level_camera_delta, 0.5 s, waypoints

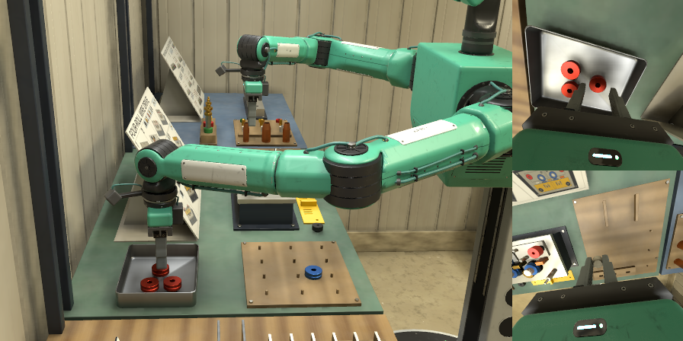R -1 473 1617, 0 100 0, -7 0 100, 19. L -178 598 1045, 0 100 0, -15 0 99, 46. Base. Camera 633, 1 36 93, 100 -3 0

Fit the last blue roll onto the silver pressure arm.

R501499500500500500481 L590458498500502500502 B500500500
